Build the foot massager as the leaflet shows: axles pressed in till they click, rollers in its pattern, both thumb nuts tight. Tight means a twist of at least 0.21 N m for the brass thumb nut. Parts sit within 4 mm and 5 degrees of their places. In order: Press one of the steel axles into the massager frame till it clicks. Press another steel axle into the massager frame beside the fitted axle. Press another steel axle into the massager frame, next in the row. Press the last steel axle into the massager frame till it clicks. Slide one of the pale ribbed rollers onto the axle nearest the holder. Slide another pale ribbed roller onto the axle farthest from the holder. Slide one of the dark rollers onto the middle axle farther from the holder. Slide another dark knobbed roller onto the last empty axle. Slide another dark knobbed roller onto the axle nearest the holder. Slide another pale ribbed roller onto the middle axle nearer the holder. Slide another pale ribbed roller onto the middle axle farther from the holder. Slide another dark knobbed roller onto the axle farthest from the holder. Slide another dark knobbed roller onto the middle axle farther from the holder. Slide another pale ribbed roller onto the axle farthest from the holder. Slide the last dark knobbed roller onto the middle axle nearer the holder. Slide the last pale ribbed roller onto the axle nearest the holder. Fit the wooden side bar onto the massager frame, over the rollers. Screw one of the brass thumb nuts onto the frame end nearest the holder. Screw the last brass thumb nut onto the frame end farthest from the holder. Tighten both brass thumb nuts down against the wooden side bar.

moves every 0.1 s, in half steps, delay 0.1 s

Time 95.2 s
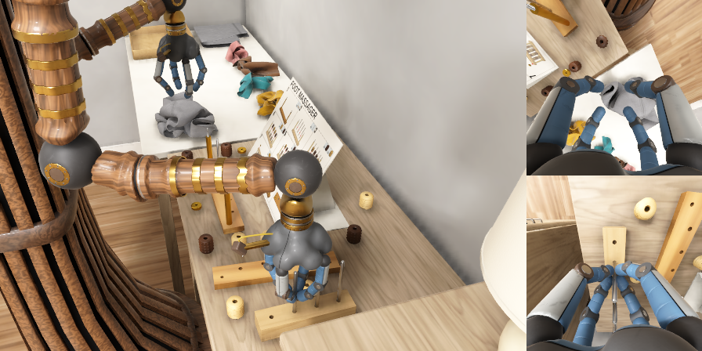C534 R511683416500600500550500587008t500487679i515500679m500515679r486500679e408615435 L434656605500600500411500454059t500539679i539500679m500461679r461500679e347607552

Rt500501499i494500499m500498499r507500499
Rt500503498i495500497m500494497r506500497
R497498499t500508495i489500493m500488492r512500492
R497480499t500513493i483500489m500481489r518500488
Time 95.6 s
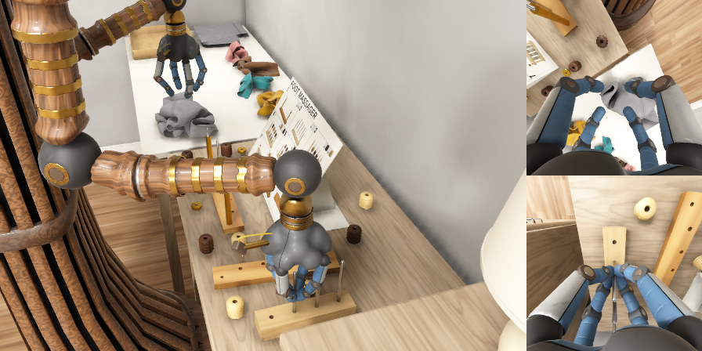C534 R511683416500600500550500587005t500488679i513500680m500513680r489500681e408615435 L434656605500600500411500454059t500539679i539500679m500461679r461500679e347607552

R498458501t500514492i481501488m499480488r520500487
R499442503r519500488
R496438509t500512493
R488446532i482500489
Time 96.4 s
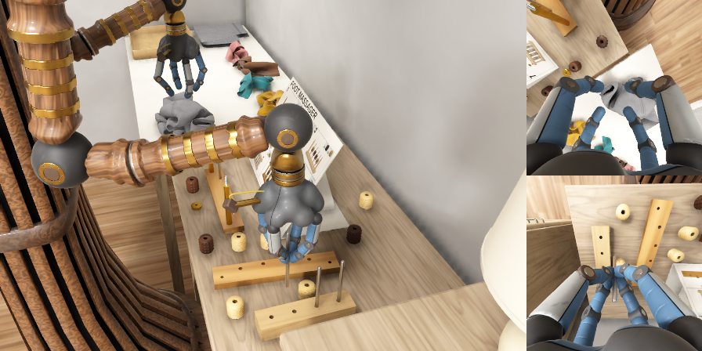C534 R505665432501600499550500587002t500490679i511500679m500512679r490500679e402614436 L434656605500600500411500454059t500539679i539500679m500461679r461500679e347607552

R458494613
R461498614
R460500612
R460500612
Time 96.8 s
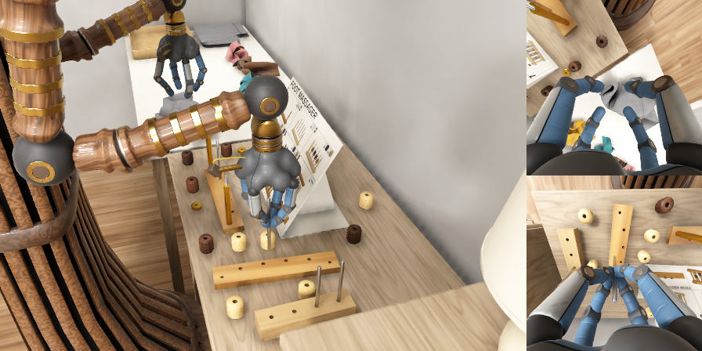C534 R497664457501600499550501587002t500490679i511500679m500512679r490500679e396613435 L434656605500600500411500454059t500539679i539500679m500461679r461500679e347607552

R459500610e497500506
R460500612e505502509
R460500612e513502507
R460498612
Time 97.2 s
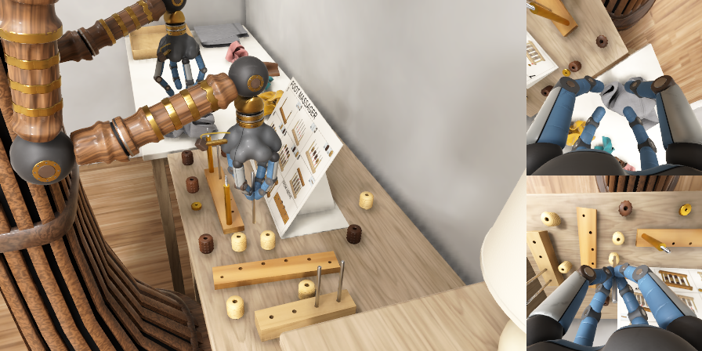C534 R489665479501600499550501586002t500490679i511500679m500512679r490500679e396613436 L434656605500600500411500454059t500539679i539500679m500461679r461500679e347608552

R459500610
R459502610
R460504612
R462508611
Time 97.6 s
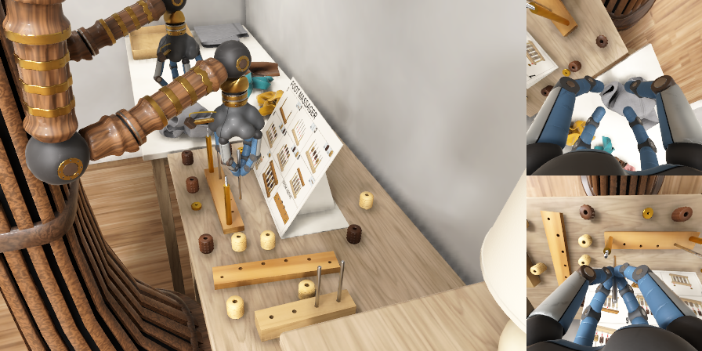C534 R480665504501600498550501586002t500490679i511499679m500512679r490500679e403614437 L434656605500600500411500454059t500539679i539500679m500461679r461500679e347607552

R462514608
R466522595
R473530575
R483536547
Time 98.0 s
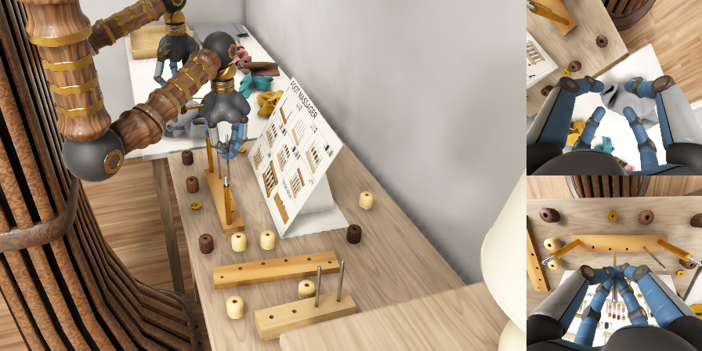C534 R472668528501600498550501586002t500490679i511499679m500512679r490500679e419615441 L434656605500600500411500454059t500539679i539500679m500461679r461500679e347607552

R491536521
R497526506
R500514500
R501508497
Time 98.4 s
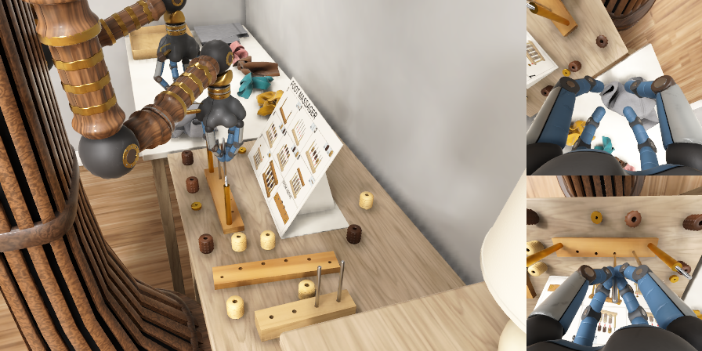C534 R469676535501600499550501587002t500490679i511499679m500512679r490500679e424615443 L434656605500600500411500454059t500539679i539500679m500461679r461500679e347607552

R501504497
hold
R499500498
hold
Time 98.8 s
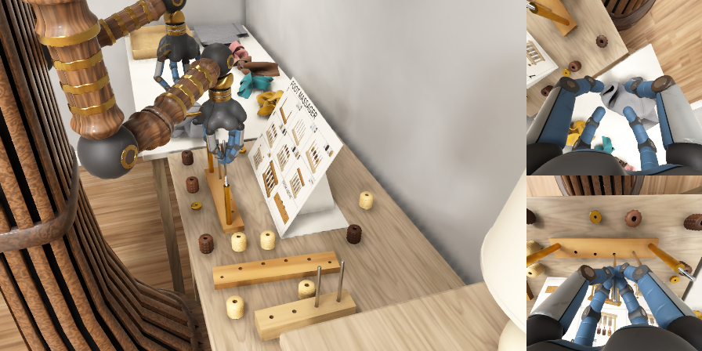C534 R469677535500600499550500587002t500490679i511499679m500512679r490500679e423615443 L434656605500600500411500454059t500539679i539500679m500461679r461500679e347607552

hold
hold
R497508495502500499500i482502489r519502488
R496516493
R494516494
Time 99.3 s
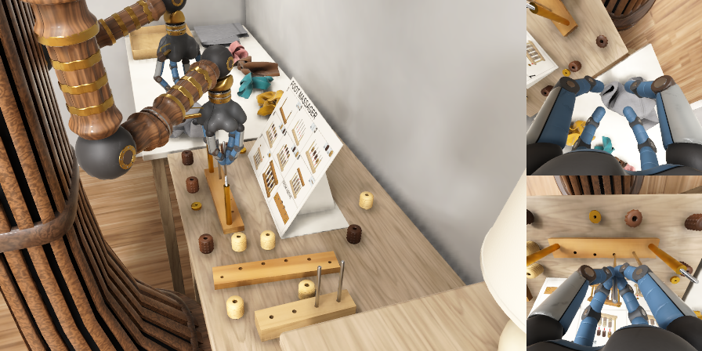C534 R469679535501600500550500587002t500490679i511500679m500512679r490500679e422615442 L434656605500600500411500454059t500539679i539500679m500461679r461500679e347607552

R498510497501500497500
R499510498
R499512498
R499516498
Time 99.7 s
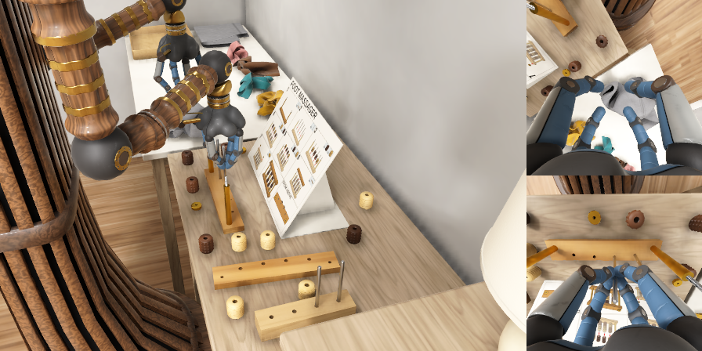C534 R469682535502600500550499587002t500490679i511500679m500512679r490500679e421615442 L434656605500600500411500454059t500539679i539500679m500461679r461500679e347607552

R501518497
R498514497
hold
R501502497
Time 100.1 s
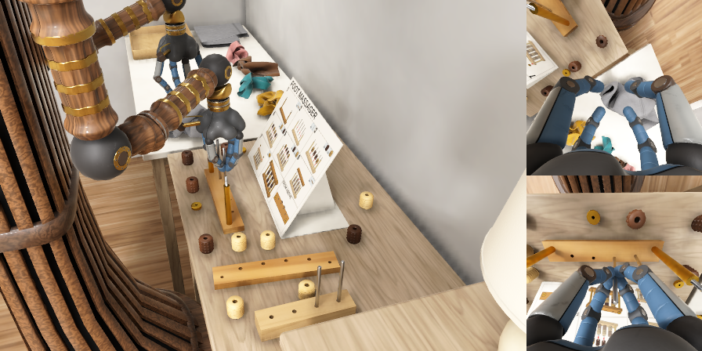C534 R469684535502600500550499587002t500490678i511500679m500512679r490500679e420615442 L433656605500600500411500454059t500539679i539500679m500461679r461500679e347607552

R501492497t500512493i482500489r519500488
R501492497
R499492498
hold
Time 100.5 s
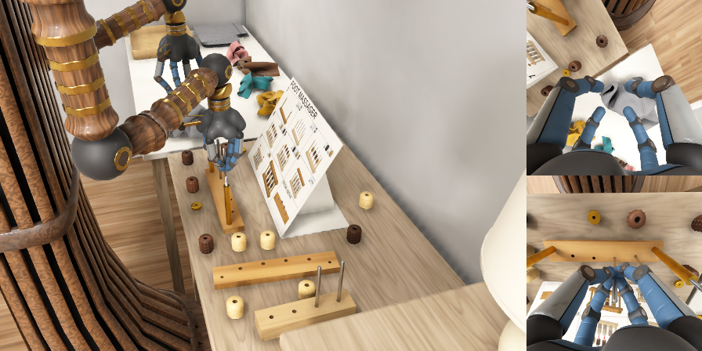C534 R469683535502600500550499587002t500490679i511499679m500512679r490500679e420616442 L434656605500600500411500454059t500539679i539500679m500461679r461500679e347607552

hold
hold
hold
R501498497t500510494i486501491m500485491r515501491
